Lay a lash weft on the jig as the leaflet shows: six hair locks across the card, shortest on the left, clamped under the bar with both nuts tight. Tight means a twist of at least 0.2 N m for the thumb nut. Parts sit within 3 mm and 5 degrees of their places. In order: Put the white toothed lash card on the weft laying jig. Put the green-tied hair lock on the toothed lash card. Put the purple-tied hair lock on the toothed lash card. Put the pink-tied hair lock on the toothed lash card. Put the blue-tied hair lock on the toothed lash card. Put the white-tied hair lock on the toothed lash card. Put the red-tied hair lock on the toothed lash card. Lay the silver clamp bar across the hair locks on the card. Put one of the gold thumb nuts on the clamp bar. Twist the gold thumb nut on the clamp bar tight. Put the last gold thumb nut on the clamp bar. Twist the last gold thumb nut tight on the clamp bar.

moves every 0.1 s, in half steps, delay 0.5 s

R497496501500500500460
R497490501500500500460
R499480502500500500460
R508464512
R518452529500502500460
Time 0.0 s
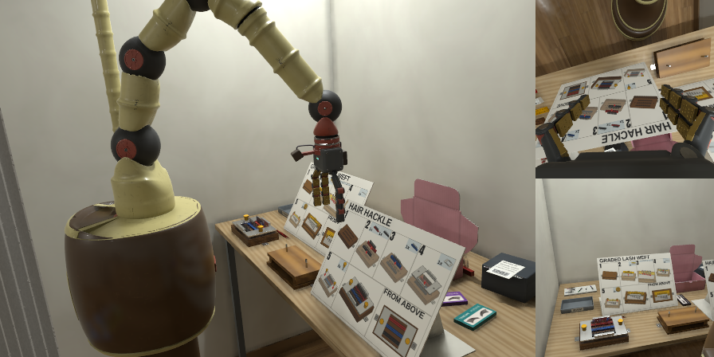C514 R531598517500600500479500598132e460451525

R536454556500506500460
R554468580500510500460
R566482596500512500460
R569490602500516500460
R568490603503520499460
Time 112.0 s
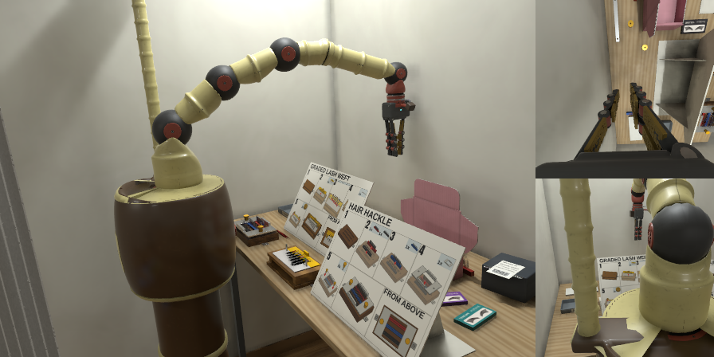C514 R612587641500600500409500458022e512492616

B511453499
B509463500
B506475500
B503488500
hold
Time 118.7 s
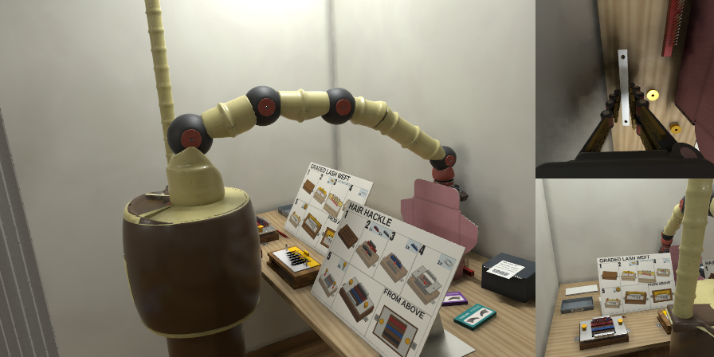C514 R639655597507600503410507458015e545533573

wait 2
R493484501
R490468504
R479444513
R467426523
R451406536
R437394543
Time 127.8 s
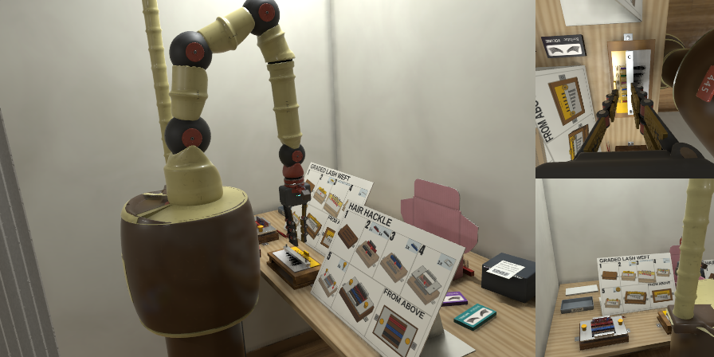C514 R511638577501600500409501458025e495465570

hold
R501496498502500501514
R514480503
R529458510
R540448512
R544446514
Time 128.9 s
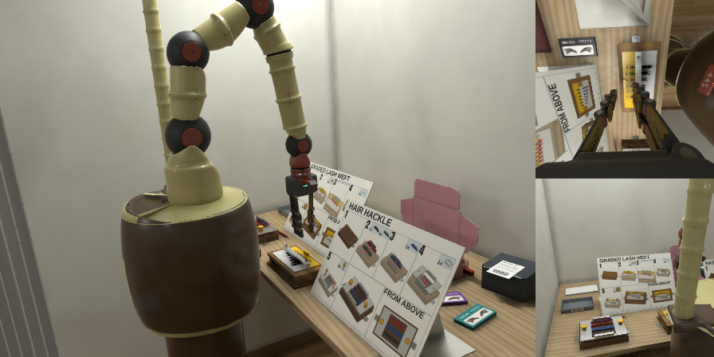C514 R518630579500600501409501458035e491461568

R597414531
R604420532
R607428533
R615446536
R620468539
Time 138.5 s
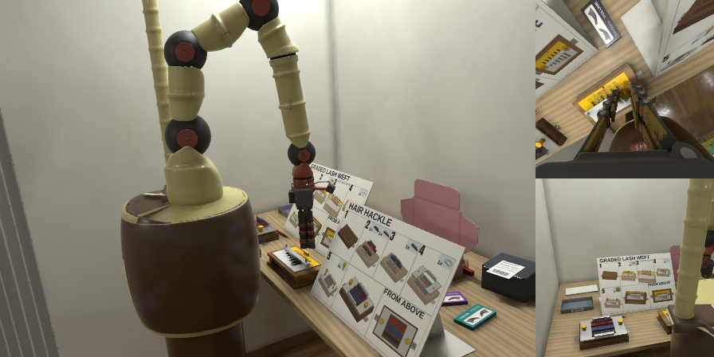C514 R517636560500600501488501401023e494463556

R498500499
R498498499
hold
hold
R499500497
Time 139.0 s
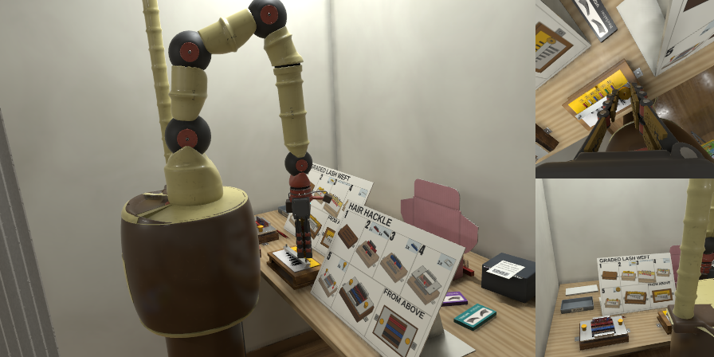C514 R515642559500600500489500401023e499468557

R501506498
R500508500
R500506500
R498504499
R499502497
R499502497
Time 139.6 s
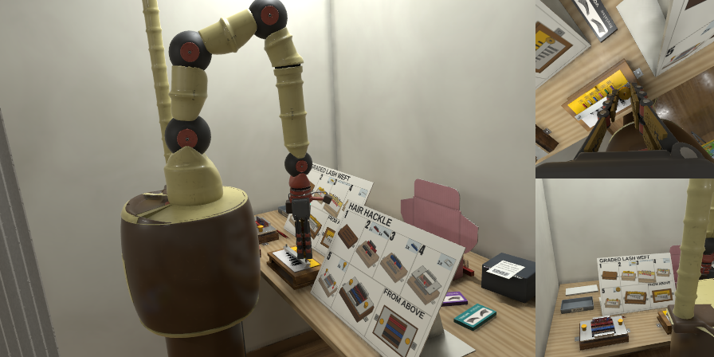C514 R515642559500600500489500401023e499469557

hold
hold
hold
R498500499
R498502499
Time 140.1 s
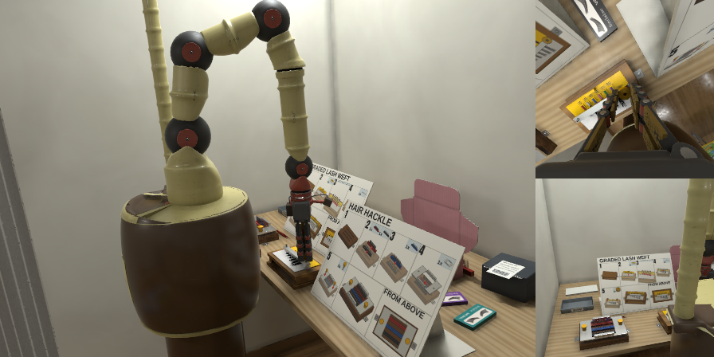C514 R515644559500600500489500401023e501471557

R499504497
R499502497502506501500
R498500499502544501500
R498500499500584500500
R498500499500594500500
R498500499500588500500
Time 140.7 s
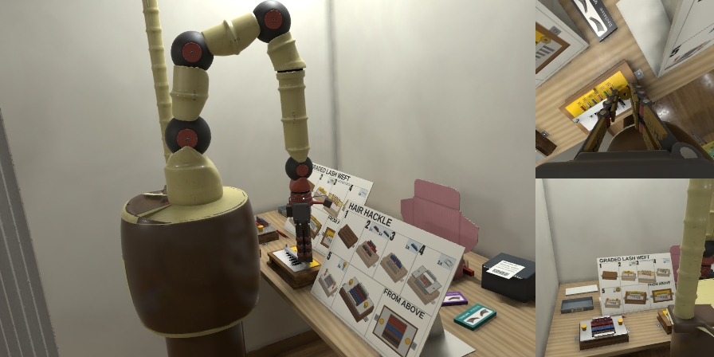C514 R515645559500600500489500401023e501472557

R498500499500584500500
R496500498502580501500
R496500498502578501500e486506497
R496500498500578500500e494506500
R496500498500592500500e504504502
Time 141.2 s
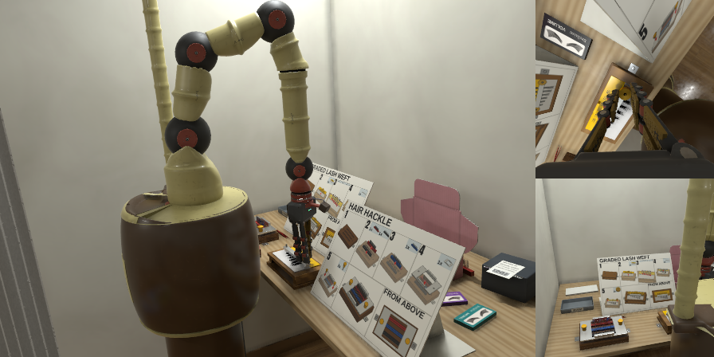C514 R515645559500600500437500422023e504472557

R496500498500612500500
R496500498500618500500
R496498498502618501500
R494498498502618501500
R494498500500618500500
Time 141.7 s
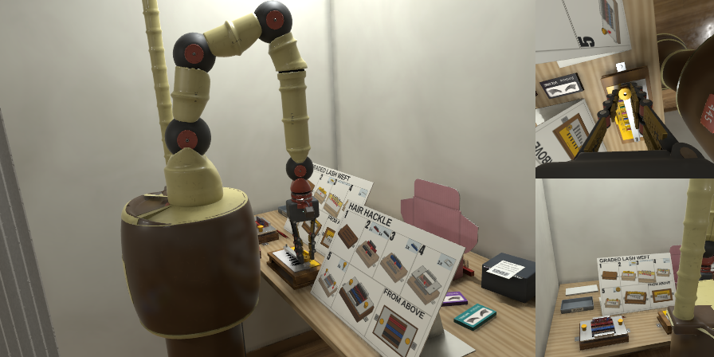C514 R515645559500600500401500484023e502472557

R494498500502618501500
R496498500502616501500
R495498502502616501500
R495498502502618501500
R495498502502618501500
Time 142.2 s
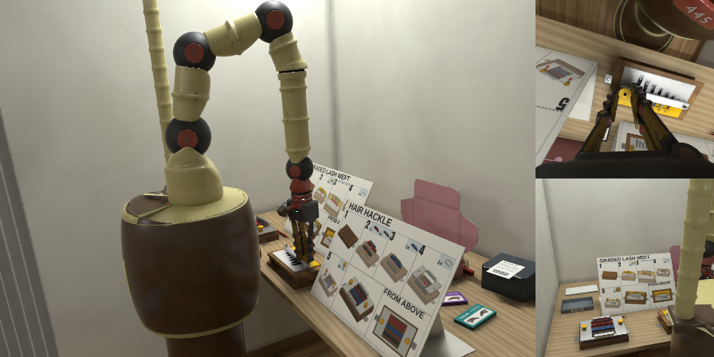C514 R516645559501600500441501581023e502472557

R497498503502618501500
R497498503502616501500
R497498503503616499500
R497498503503618499500
R498498504503618499500
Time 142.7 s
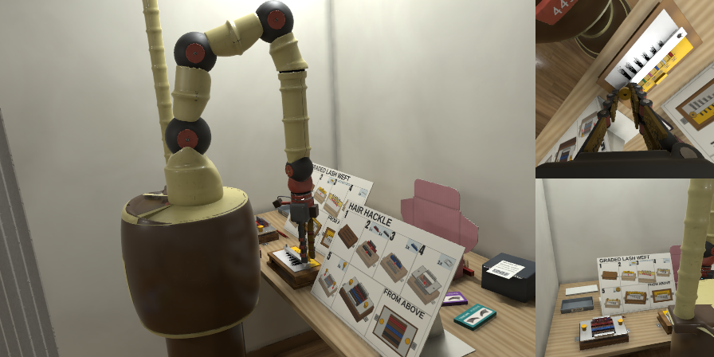C514 R515645559501600499546500589023e503472557

R498496504503618499500
R499496502503616499500
R499496502503616499500
R499496502500614500500
R499496502500578500500
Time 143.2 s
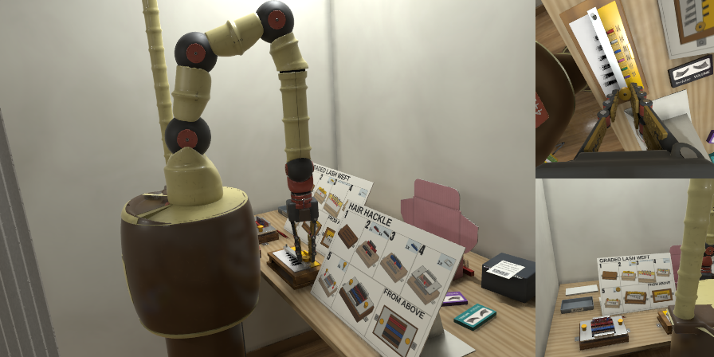C514 R515645559500600499600500499023e503472557

R500496500501532498500
hold
hold
R500496500500494500515
R500496500500484500508
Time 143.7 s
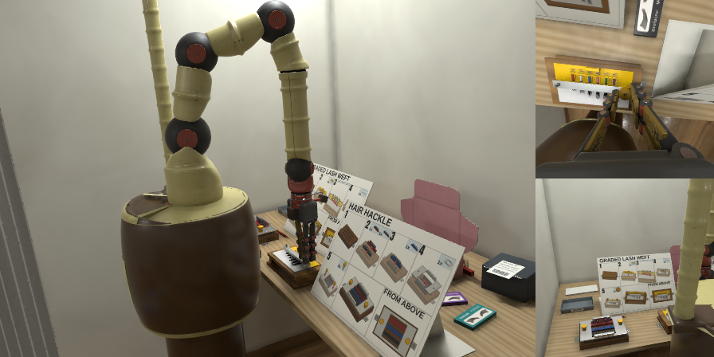C514 R515645559499600500548500413023e504472557

R500496500501446498500
R498498499501406498500
R494498498500386500500
R496498498500382500500
R499498497500384500500
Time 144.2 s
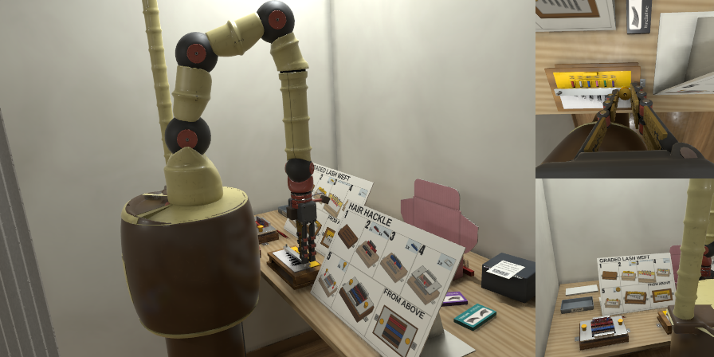C514 R515645559500600500545500411023e504472557

R499498497500384500500
R499496497500384500500
R498496499500384500500
R496498498500384500500
R496500498500384500500
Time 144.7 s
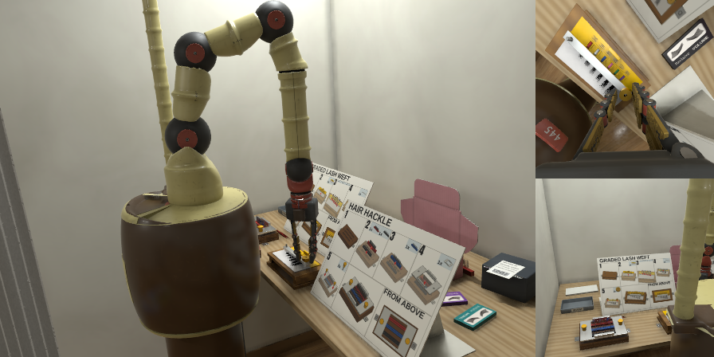C514 R515645559500600500598500482031e503472557

R499498497500386500500
R499496497500386500500
R497496497500384500500
R496498498500384500469
R498498499501384498500
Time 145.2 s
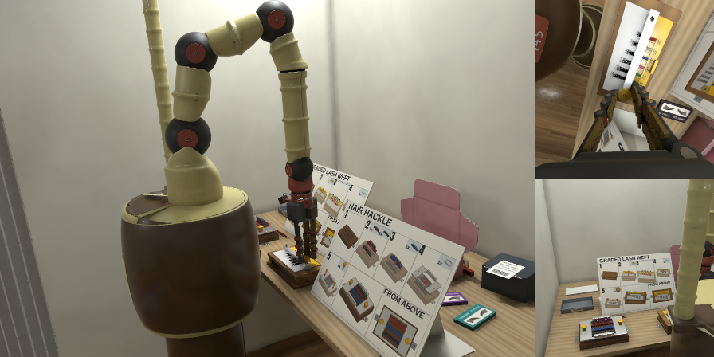C514 R515645559500600500561500579031e503472557

R498498499501392498500
R499498497500430500500
R499498497500478500500
R498500499500542500500
R496498500500594500500
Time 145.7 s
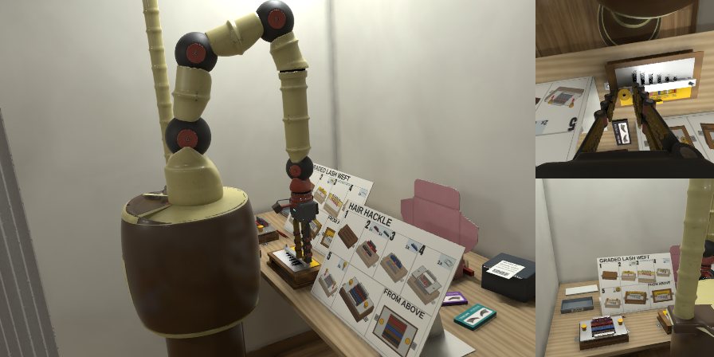C514 R515645559500600500457500590031e503472557

R496498500500616500500
R496500500500620500500
R496500500502622501500
R496500500502622501500
R496498500500622500500
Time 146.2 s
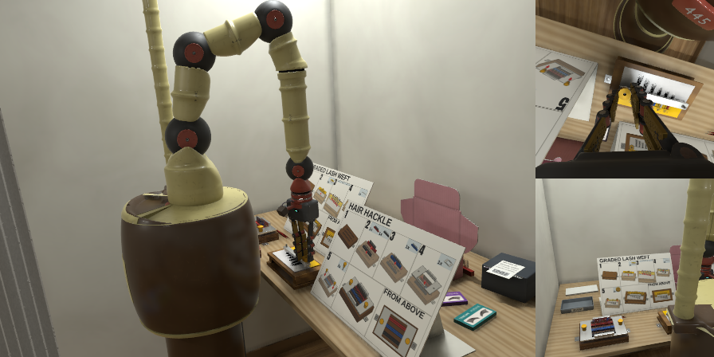C514 R516645559500600500440500580023e502472557

R496498500502622501500
R496498500502622501500
R497500501502620501500
R497498501502620501500
R497498501500622500500
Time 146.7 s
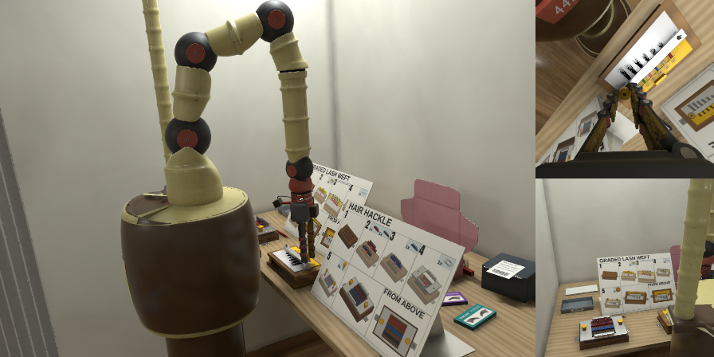C514 R515645559500600500544500590023e503472557

R497498501500622500500
R497498501503622499500
R497498501503622499500
R497498501500620500500
R497498501500620500500
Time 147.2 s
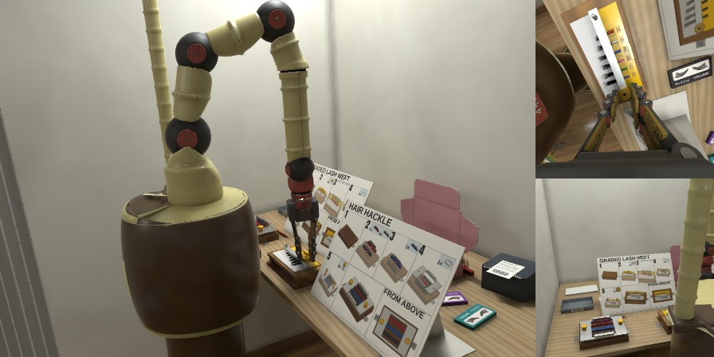C514 R515645559500600500600500500023e504472557

R497498501502622501500
R497500501502622501500
R497500501500620500500
R497500501500620500500
R498498499500620500500
